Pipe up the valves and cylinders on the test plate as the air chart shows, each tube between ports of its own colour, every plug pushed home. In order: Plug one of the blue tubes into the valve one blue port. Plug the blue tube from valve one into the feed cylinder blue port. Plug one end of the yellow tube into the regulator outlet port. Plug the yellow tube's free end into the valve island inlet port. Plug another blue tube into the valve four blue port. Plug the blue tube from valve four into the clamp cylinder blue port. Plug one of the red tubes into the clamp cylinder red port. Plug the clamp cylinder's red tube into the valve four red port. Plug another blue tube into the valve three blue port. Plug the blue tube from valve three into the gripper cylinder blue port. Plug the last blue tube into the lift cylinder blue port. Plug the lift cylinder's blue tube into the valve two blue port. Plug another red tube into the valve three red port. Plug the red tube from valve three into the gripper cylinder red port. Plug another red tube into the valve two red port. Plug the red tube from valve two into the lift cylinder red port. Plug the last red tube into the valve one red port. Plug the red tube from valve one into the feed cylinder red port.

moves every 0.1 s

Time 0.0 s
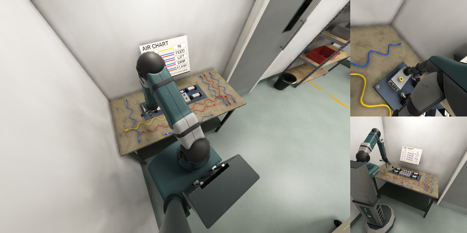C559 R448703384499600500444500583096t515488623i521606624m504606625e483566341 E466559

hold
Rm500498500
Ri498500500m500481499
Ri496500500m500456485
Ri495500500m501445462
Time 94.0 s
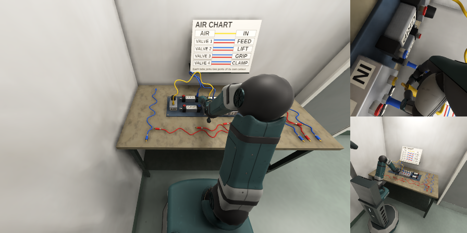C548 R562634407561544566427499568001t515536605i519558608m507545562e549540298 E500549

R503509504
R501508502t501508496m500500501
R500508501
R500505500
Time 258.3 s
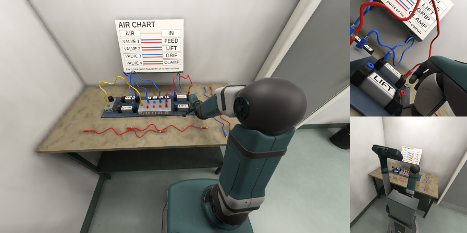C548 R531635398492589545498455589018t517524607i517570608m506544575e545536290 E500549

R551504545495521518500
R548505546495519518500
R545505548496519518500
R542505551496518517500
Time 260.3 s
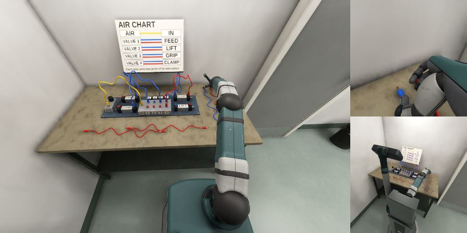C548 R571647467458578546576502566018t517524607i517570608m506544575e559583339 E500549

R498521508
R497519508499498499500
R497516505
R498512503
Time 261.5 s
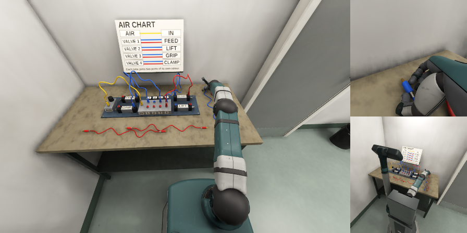C548 R570656471458579544574501567012t517528607i517566608m506544575e559593342 E500549

hold
Rt500497500i501495500
Ri501495501
hold
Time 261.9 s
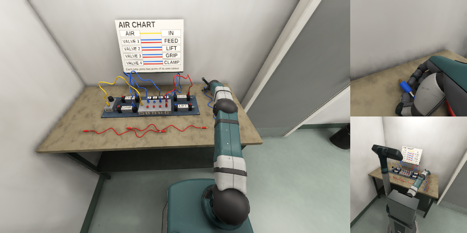C548 R570657471458580544574501567010t518528606i518562608m506544575e559593342 E500549

Ri500495500
Ri500495500
Ri500495500
R499503499t500505498i500497498m500500499
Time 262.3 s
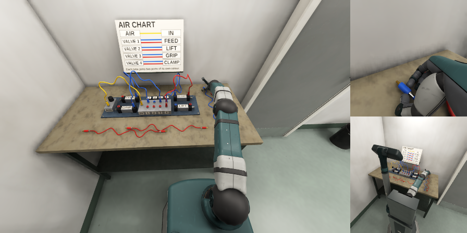C548 R570657471458579544574501567009t517526606i519556608m506544575e559593342 E500549

Rt501514495i502491494m500500497
Rt502521490i504484488
Rt502520490i504483488m500500497
Rt502521490i504480487m500500497
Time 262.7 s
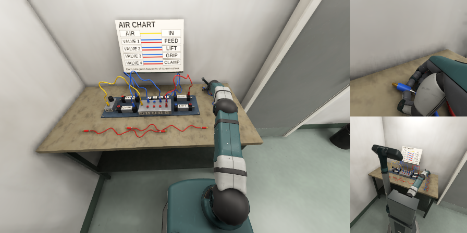C548 R570657471458580544574502567002t517533605i519556607m506544571e559592342 E500549

R501502500500500500500t503521489m500500497
Rt503521488i505478485m500500497
Rt503521487i505478483m500500497
hold
R500500500m500500497
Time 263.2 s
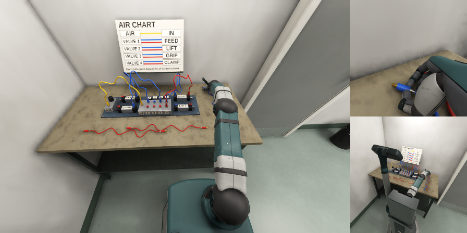C548 R570656471459579544574501567001t517534606i519556609m506544568e560592342 E500549

R500493500
R499484500i505477483m500500497
R499475500t503517489i505480485m500500497
R498475500t502513492i503483489
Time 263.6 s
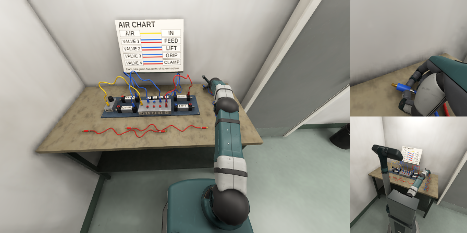C548 R570651471458579544574501567001t517534606i518556609m506544564e559589341 E500549

R499480501t502509495i503487492m500501498
R499486501t502508495
hold
R500498500
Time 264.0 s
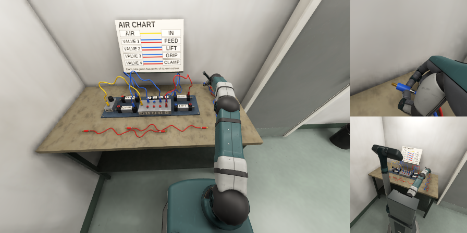C548 R569645471458580544574502567001t518534606i518556609m506545562e559587340 E500549

hold
hold
R500488497
R501476492
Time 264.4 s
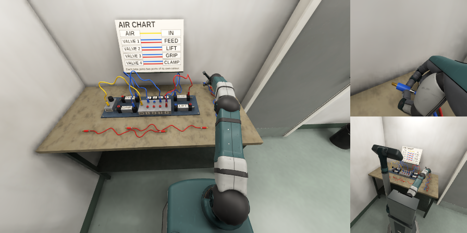C549 R569644470458580544574502567002t518534606i518556609m506545562e559586340 E500549

R502464482499501500500t501510494i503486491m500500501
R503460471t501509495i503487492
R503458462498501500500t501511494i503485491
R503460456498501500500t501513492i504483488
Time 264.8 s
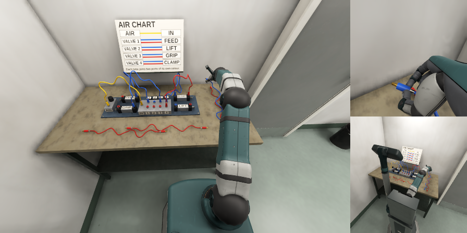C548 R571628460459580544575502566001t518534606i518556609m506545563e559568330 E500549

R502462454498502501500t501515491i504481487
R502463454498502501500t502517489i505480485
R503462454497501500500t502519488i505478483
R503462453497501500500t503520487i506477482
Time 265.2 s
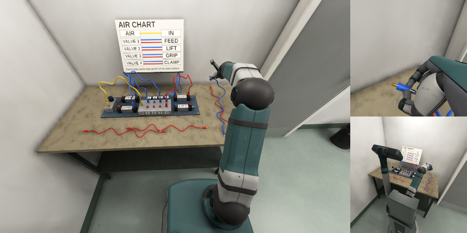C548 R572613441459580544577504564001t517534606i518556609m506545563e557550313 E500549

R503462453497501500500
R504462454497502500500
R505461455497502500500
R506461455497502500500
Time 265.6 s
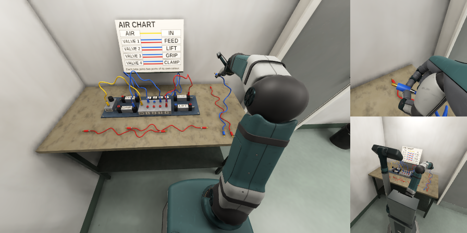C548 R573597422461581543578505562001t517534606i518556609m506545563e555539295 E500549

R506461455497502500500
R506461455497503500500
R505461455498503501500
R502461455498503501500
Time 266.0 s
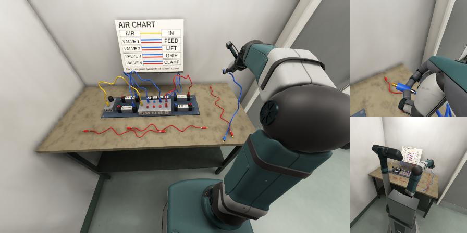C548 R575581404462582542581507559001t517534606i518556609m506545563e551533277 E500549

R497462456
R492465458497500500500
R482470463498498500500
R472476469498496500500
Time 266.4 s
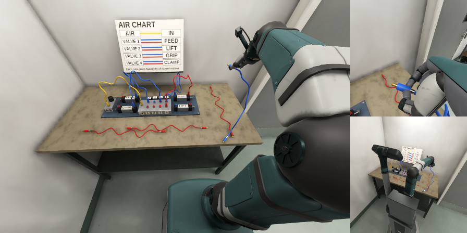C548 R572567387462583541581508558001t517534606i518556609m506545563e547531261 E500549

R464484477499492499500
R459492485499488496500
R458504493501482492500
R460514500502478487500
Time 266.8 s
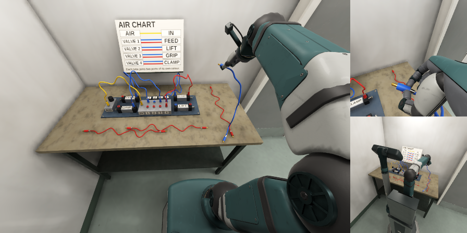C548 R557564379461585535571504570001t517534606i518556609m506545563e546532252 E500549

R464523506504475483500
R466529511505473480500
R468533513506473478500
R470535514506473477500
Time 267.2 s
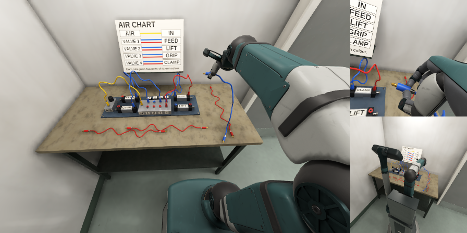C548 R545575382474592529540483590001t517534606i518556609m506545563e547532252 E500549

R472535514507473476500
R472535514507474475500
R471535514507474475500
R470535513508475475500
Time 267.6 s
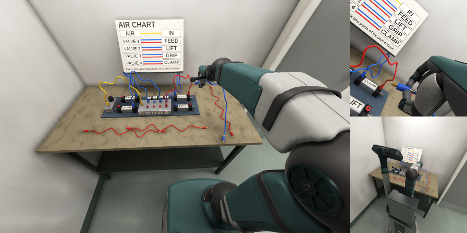C548 R535589388496595532496468595001t517534606i518556609m506545563e547532258 E500549

R470535513508475475500
R470534512508476475500
R469534512509476474500
R468534511509476474500
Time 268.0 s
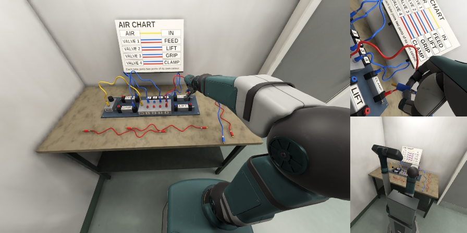C548 R526601393514590542459467585001t517534606i518556609m506545563e546532267 E500549

R468534511509477474500
R468534511509477474500
R469535512510478474500
R471535513510479475500
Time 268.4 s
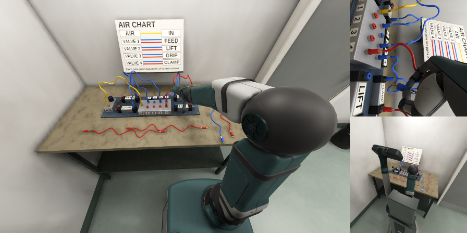C548 R514614398529574560424480561001t517534606i518556609m506545563e542534279 E500549

R477533514508483479500
R483529515506488483500t503522485i506476481
R492523515504493490500
R497517513503497495500t503519488i505478485m500500499
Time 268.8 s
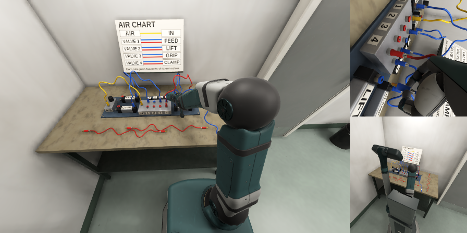C548 R506628405533558575409499542001t517534606i518556609m506545563e537538292 E500549

R500509507501499498500t502515491i504482488m500501498
Rt501511494i503485491
Rt501510494i503486491
Rm500499501
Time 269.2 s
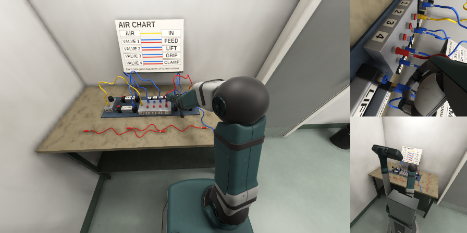C548 R506630407534556575409500541002t517534607i519556610m506546561e536539295 E500549

hold
hold
hold
hold
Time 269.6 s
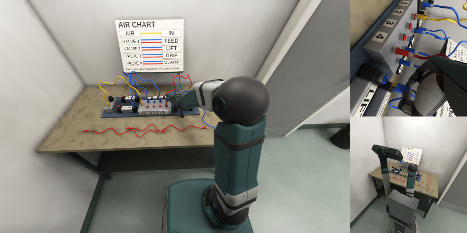C548 R506630407534556575409500541001t517534606i519556610m506545562e536539295 E500549

hold
hold
hold
hold
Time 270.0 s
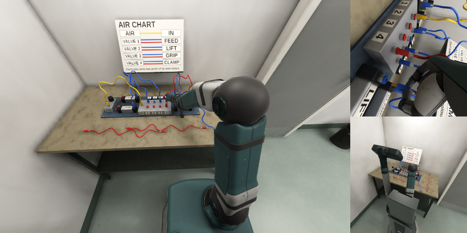C548 R506630407534556575409500541001t517534606i519556610m506545562e536539295 E500549

hold
R499503496
R499506493500499500500
R499508494
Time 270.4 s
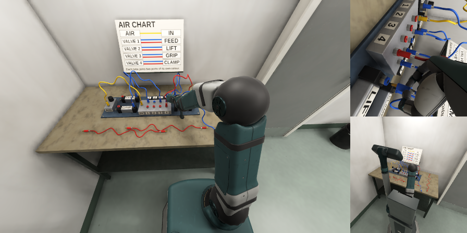C548 R506631406534557575409500541001t517534606i519556610m506545562e536539295 E500549

R499508498
R500508500
R501506500
Rt502512494i503485491
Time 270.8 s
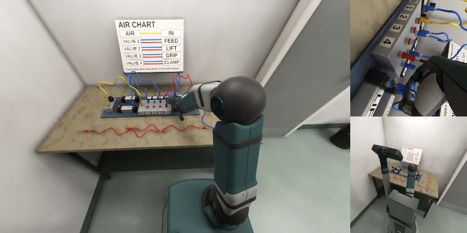C548 R505634405533556576408500540001t517534606i519556609m506545562e535540296 E500549

Rt502514492i503483489
Rt503516491i504481487
Rt503519489i505479485
Rt503521487i505477483
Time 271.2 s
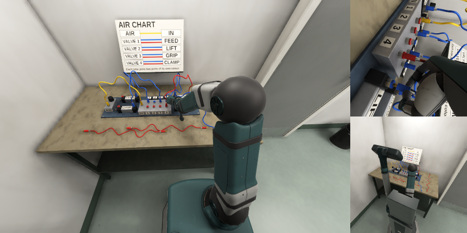C548 R505634405533556576408500540001t517534606i519556609m506545562e535540296 E500549

Rt504522486i506477482
Rt504523485i506476481
hold
R501504500
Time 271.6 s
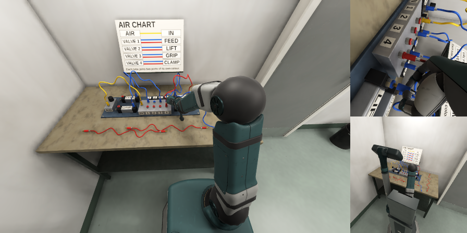C548 R505634405533556576408500540001t517534606i518556609m506545562e535540296 E500549

R501508500
R502512500
R502514500
R502515500
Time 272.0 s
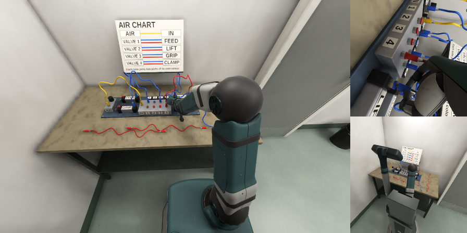C548 R505636406533556576409499540001t516535606i518556609m506545562e535541298 E500549

hold
hold
R502509501499500499500
hold
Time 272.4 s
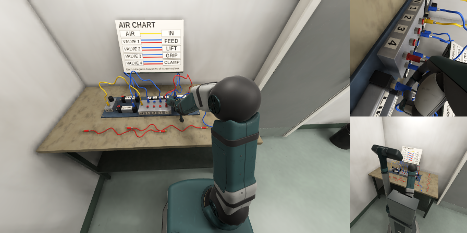C548 R505637406533556576409499540001t516535606i518556609m506545562e535541299 E500549

hold
hold
R502503501
R501498501
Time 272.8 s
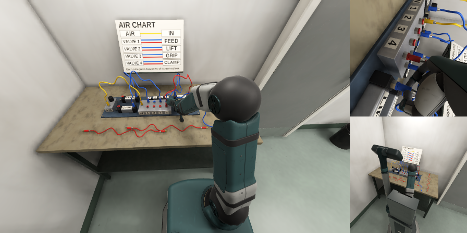C548 R505637406533556576409499540001t516535606i518556609m506545562e535541298 E500549

R501497501
hold
hold
hold
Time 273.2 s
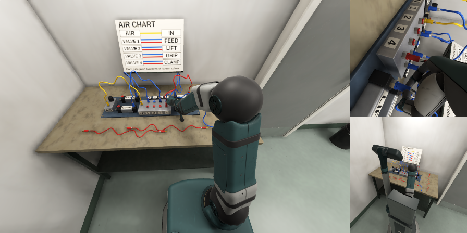C548 R506636405533556576408500540001t518534607i518556609m506545562e535540297 E500549

hold
hold
R500499500t501514492i503484490
Rt500503499i500497499
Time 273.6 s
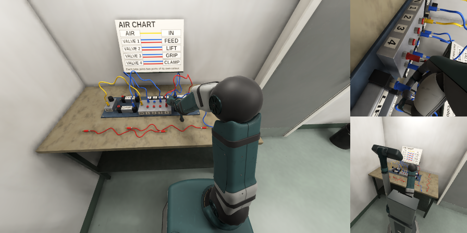C548 R506636405533556576408500540001t518534607i519556610m506545562e535540297 E500549

Rt500498500i500501500
Rt500496500i499503499
Rt500493501i499508499m500499502
Rt500494501i499508498m500499506
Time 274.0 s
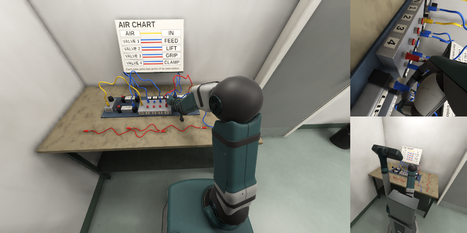C548 R506636405533556576408500540007t518530607i518560609m506545562e535540297 E500549

R500500500t500498500i500505499m500500507
Rt500503499i500500499m500501507
Rt500504499m500500506
Rm500499505
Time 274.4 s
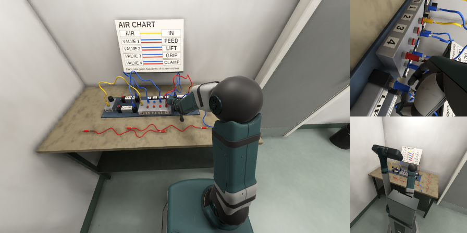C548 R506636405533556576408500540010t518529607i518564608m506544571e535540297 E500549

Rm500500502
Rm500500502
Rm500500501
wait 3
R496498491500499500500
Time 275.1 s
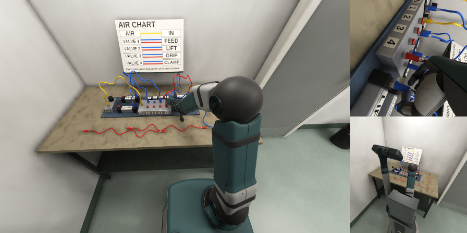C548 R506636405533556576408500540008t518531607i518564608m506543574e535540297 E500549

R492495483500498500500
R490488476500497500500
R489483473500496500500
R489478472499496500500
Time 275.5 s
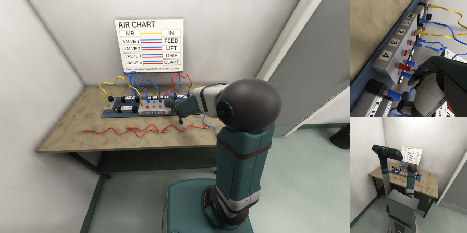C548 R502632397530556577407500536007t518531607i518563608m506543574e536537289 E500549

R494479473497498501500
R509482474491503502500
R524485472486508503500
R536486472481512504500
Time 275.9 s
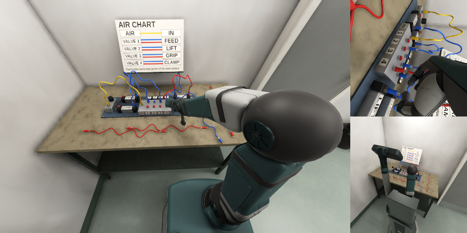C548 R507624384532567567409502541007t518531607i518563608m506543574e542533275 E500549

R543488471478515504500
R545488471477517503500
R545488470477518502500
R544487470478518502500
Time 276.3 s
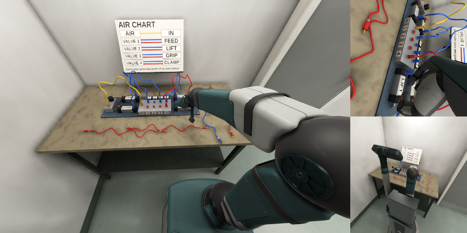C548 R524620370540585535420514558007t518531607i518563608m506543574e547531262 E500549

R544487469478518502500
R544487469478519501500
R542488471479518501500
R535491477483515500500
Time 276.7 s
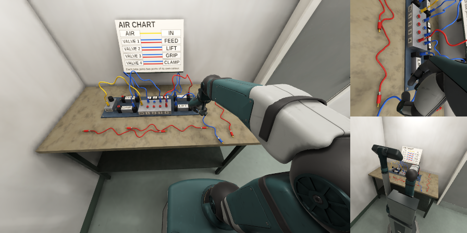C548 R539615356543590500435531570007t518531607i518563608m506543574e548532255 E500549

R527494485488511500500
R516497493494506500500
R508499498
hold
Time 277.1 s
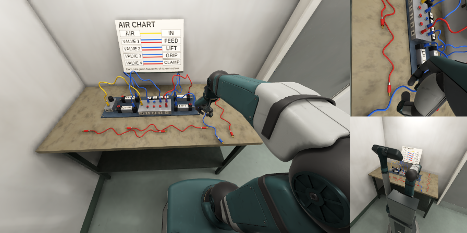C548 R544614353542590490440536572007t518531607i518563608m506543574e548532255 E500549

hold
hold
hold
R501500500 B500500499
B500500494
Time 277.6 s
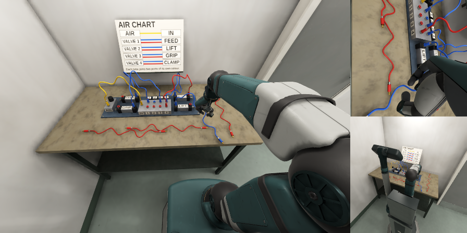C548 R545614353542590490440536572007t518531607i518563608m506543574e548532255 E500549

R501500500 B500500486
B500500477
B500500469
B500500462
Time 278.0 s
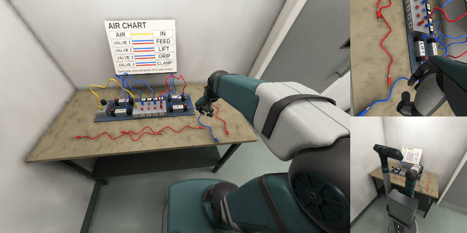C548 R545614353542590490440536572007t518531607i518563608m506543574e548532255 E500549

R501500500 B500500455
B500500448
B500500441
B500500436
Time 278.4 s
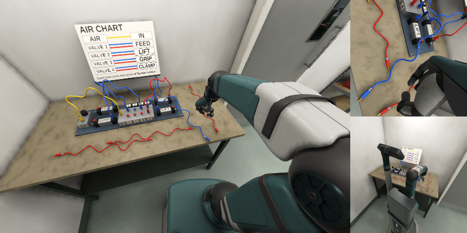C548 R545614353542590490441536572007t518531607i518563608m506543574e547532255 E500549

B500500431
R501500500499501500500 B500500426
B500500421
R501500500500500500500 B500500418
